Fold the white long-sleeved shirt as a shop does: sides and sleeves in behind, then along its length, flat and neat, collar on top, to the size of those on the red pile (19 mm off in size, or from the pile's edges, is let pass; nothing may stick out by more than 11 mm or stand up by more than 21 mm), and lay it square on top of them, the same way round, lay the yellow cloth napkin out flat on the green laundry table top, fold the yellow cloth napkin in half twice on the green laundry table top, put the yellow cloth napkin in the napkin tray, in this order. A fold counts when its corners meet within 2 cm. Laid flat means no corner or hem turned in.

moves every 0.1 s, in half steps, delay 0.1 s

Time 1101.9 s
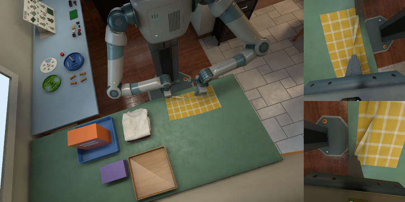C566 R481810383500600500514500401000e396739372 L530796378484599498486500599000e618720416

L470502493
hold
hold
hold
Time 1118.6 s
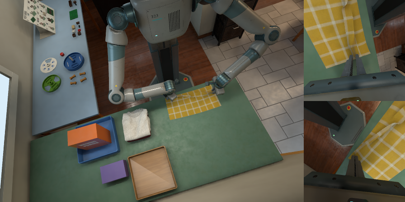C566 R479809380489599512564516425001e404730359 L568810388498599515487485598012e630711428

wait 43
L498498502498500498496
hold
L498498504500500500500
hold
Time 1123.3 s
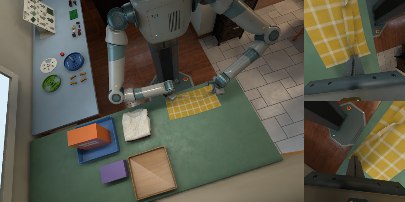C566 R479809380489599512564516425001e404730359 L568810388499599515487485598007e630711428

L500498502500500500497
hold
hold
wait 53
R498496502496500498500 L498496502498500500500
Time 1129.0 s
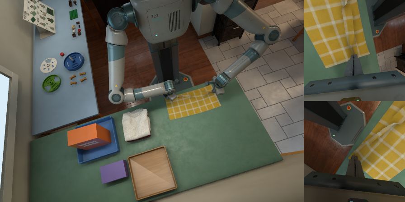C566 R479809380489599512564516425001e404730359 L568810388499599515487485598002e630711428

R496494502494500496500 L498490502494500500500
R496492502488500490500 L496484504490500500500
R494490502485500485500 L496478506484500497500
R494490504483500483500 L496476508480500497500
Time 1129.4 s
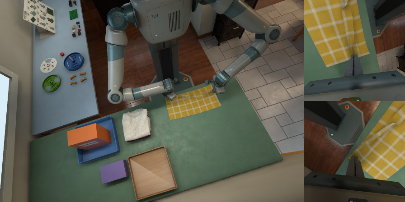C566 R479809380493599508565510425001e402730359 L568809389499599511487489598002e631711429

R492490506481500483500 L498478508478500497500
R492492506481500483500 L498480512476500497500
R490494506479500483500 L498482512474500497500
R492494504479500481500 L497484516474500497500
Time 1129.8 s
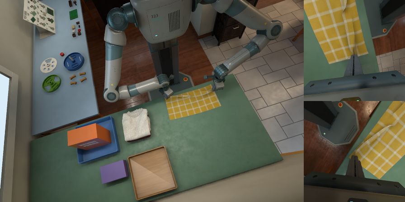C566 R478807380503600496565495424001e395731362 L568805390501600498487503599002e633709435

R492494504479500481500 L495486516474500497500
R494494504479500481500 L495490516474500497500
R492496504479500483500 L495492514474500497500
R494496502479500481500 L495492516474500497500
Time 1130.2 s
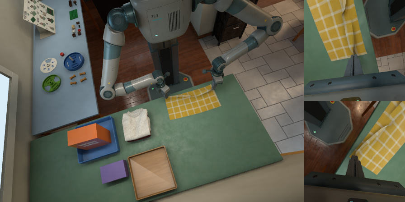C566 R477806381514598484564479426001e387731367 L567803392502598482487518597002e635709443

R492498502481500483500 L495492516474500497500
R492496502481500483500 L495492514474500497500e501506536
R492496502481500483500 L497494514474500495500
R494498504485500485500 L498496512480500497500
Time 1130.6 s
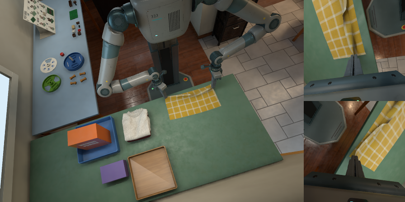C566 R476806381523593472561464429001e381732373 L567802395504594467487533593002e636710450

R496498504488500490500 L498498510486500497500
L500498506
L500498504496500500500
hold
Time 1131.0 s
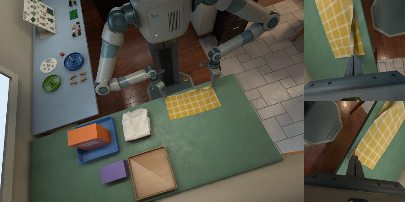C566 R475806381528590467558456432001e376733377 L567802396506591460488540591002e636711455

hold
hold
R498500502496500498500 L498502502496500500500
R496500500494500496500 L498504504492502498500
R494502500490500492500e486496511 L500508506484504497500
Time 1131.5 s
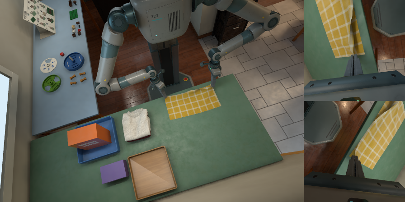C566 R475806381529590466558456432001e376733378 L567802396505591459487541590002e636711455

R494502502486500487500 L500510508478506497500
R494502506483498485500 L500510510474506497500
R494504506483498485500 L498510510472508497500
R494506504481500483500 L498510508470508497500
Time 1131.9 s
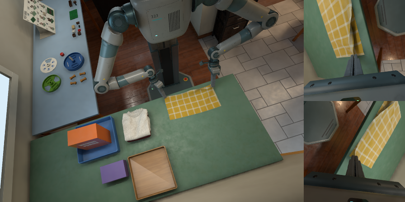C566 R475806381534585460555447435001e373733381 L567804397505586449491551585002e635712460

R492506502481500483500 L498512508470508497500
R494506504481500483500 L498512508470508499500
R494504504481500483500 L498512510470508499500
R496504506481500483500 L498512508470508499500
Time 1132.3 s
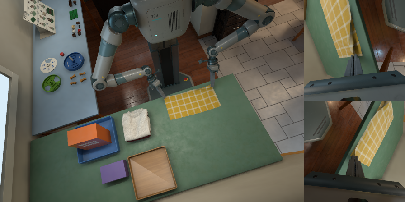C566 R474807381542576451550435442001e368733387 L567806398504576435495565575002e634714467

R494504504481500485500 L498512508472508499500
R496504502484500487500 L498510508478508499500
R498502502490500492500 L498506508484506499500
hold
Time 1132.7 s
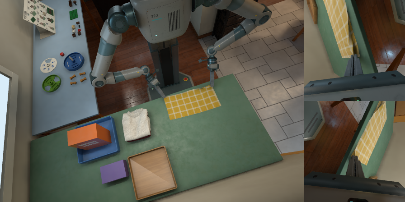C566 R473808382548567443544425450001e365734394 L567808399501564423499577564002e631716473

R500500502498500498500 L498502504
R498500502
hold
hold
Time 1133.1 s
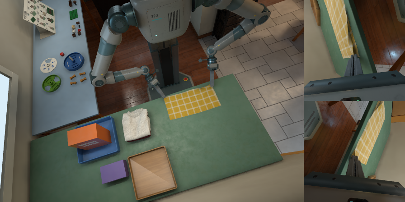C566 R473809382549564442542424451001e365734395 L566809400500561421500579561002e631716474

hold
hold
R500496498500500500515 L500494498500500500509
R502494496 L500490494500500500518e504496490
R504490494 L498488492
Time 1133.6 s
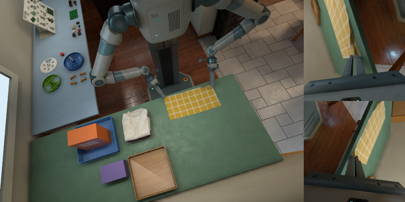C566 R473808382549564442542424451016e365734395 L566808399500561420500580561018e631716474

R504492496 L498494494
L498494494
R500496502
L498496500
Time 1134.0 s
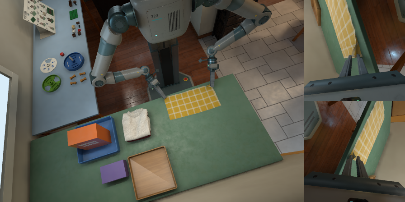C566 R474807381549565442542424451016e365734394 L566807398500561421500579561020e632716472

hold
hold
hold
R500498500502500502505 L500496500504500500505
R500496498506500504509 L500496498508500500509
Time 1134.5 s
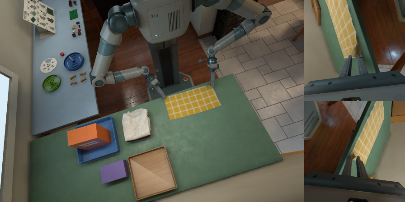C566 R474807381549565442542424451016e365734394 L566807398500561421500579561022e632716472

R504492494512500508500 L500492496518500501500
R504492492516500513507e516490461 L498490496526500499507
R506494492519500517500 L498488494532500499500
R504498494523498519500 L498492496534500499500
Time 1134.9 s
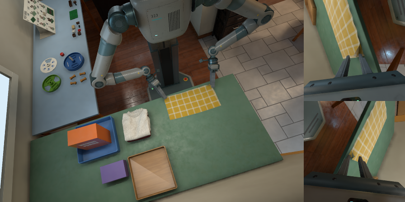C566 R474806380546571446546430446032e366733391 L566806397500570428500572570036e633714470

R504502496525500521500 L498498500538500499500
R502504500529500525500 L496504504540500500500
R502506502531500527500 L496506504540500500500
R500508502531500527503 L496508504540500502503
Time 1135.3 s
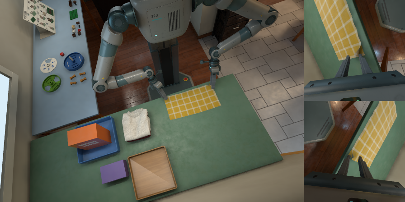C566 R475807379535584459555446436032e371732382 L566806397501584446500554584036e636711463

R500508504531500527500 L496508506542500502500
R498508506531500527500 L498508508542500500503
R498504506531500525500 L498506510542500500500
R494504508529500525500 L498504512540500500500e496494434
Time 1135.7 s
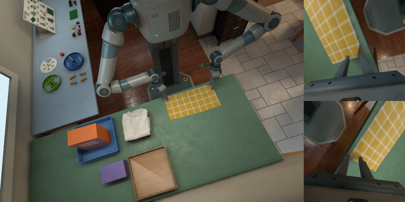C566 R475809379521595475562468428035e380731373 L566808397500595468500532595040e636709453

R492502510525500521500 L497500516532500499500
R490500512517500515500 L497498520522500501500
R487500514514500511500 L497498526518500501500
R485500515512498510500 L497498530514500501500
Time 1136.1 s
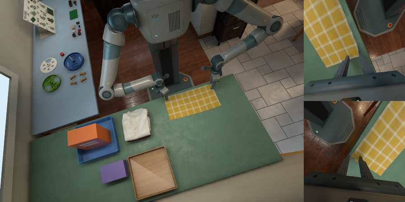C566 R474809381510599489564485425035e386730367 L566808400500599485500515599040e636709444

R485500515510500508500 L497500532514500499500
R487500516510500508500 L497502530512500498500
R487502514508500506500e508496488 L497504526510500498500
R490502512508500506500 L497504524510500500500
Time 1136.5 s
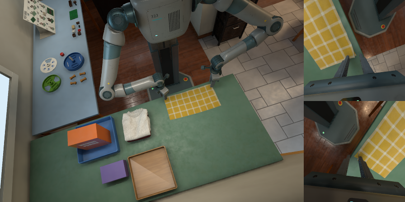C566 R472810383504600495565493425035e387730366 L565809405500600493500507600040e636708443

R492502510 L497504520
R496502508 L497502514504500500500
R496502506502500502500
R498500504
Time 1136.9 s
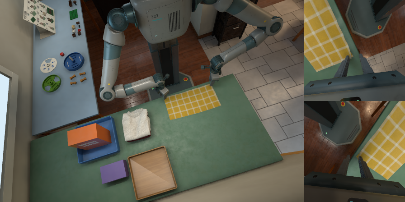C566 R471810384502600498565497424035e388729364 L565810408500600497500503600040e636709443

hold
hold
hold
R498500502 L498498504502500500500
R496500504 L498500506
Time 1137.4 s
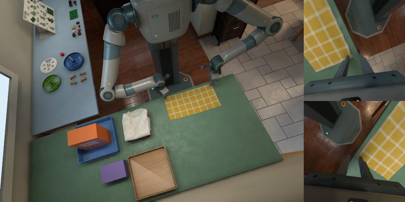C566 R471810385501600499565498424035e389729364 L565810408500600497500503600040e636709443

R494500508502500502500 L498500510
R492500510 L497502514504500498500
R492502512502500502500 L497500516
R491502514502500502500 L495502518504500500500
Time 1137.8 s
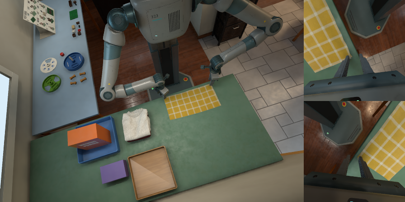C566 R470810385501600499565499424035e388730364 L565810409500600499500501600040e636709443

R492502512502500502500 L495502516504500500500
R492502510502500502500 L497504514
R494504506502500502500 L500506508
R494506504 L500506506
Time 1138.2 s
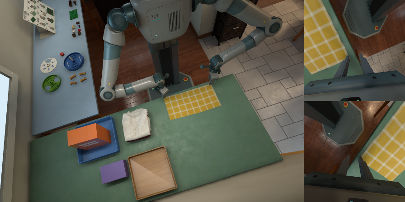C566 R469811387499600500565501424035e388730365 L565810412500600501500499600040e635710443

R498506502 L498506504
R498504502 L498504502
hold
hold
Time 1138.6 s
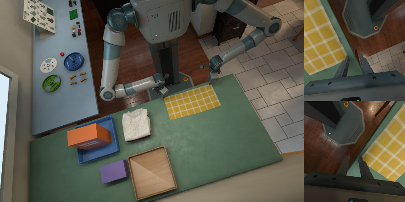C566 R468812387499600501565501424035e388730365 L565812413500600501500499600040e635710444

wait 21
R498498502 L498494502
R498492502 L498488502
R498482502 L498480504
R498472500 L500472504
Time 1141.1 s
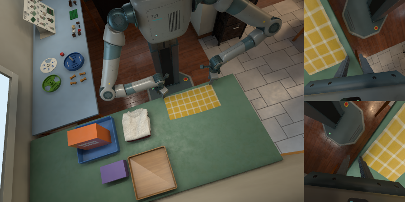C566 R468812388499600501565501424035e388730365 L565811413500600501500499600040e635710444

R498466500 L500466502
R498462498 L500464498
R498462496 L498464494
R498466496 L498464492
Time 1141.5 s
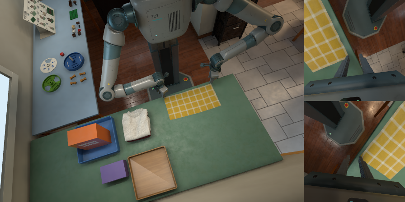C566 R468806387499600501565501424035e388729364 L565806413500600501500499600040e637708444

R500474496 L500472492
R502480498 L500480496
hold
hold
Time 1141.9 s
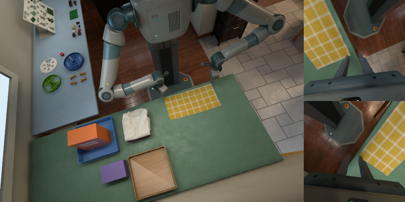C566 R468801386499600501565501424035e388727362 L565801411500600501500499600040e637706443

hold
hold
R502498496500500500497 L496494494500506500500
R510498490500500500488 L495488484500512500500
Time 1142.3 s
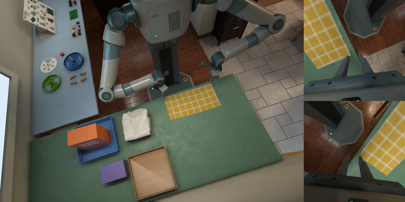C566 R469801386499600501565502424035e388727362 L565801411500600501500499600040e638706443

R523498481500500498500 L489480464498522500500e496492460
R533498473498500498491 L484474447498530500500
R535498471 L478472439498538500500
R531498473498500498497 L474470439498540500500
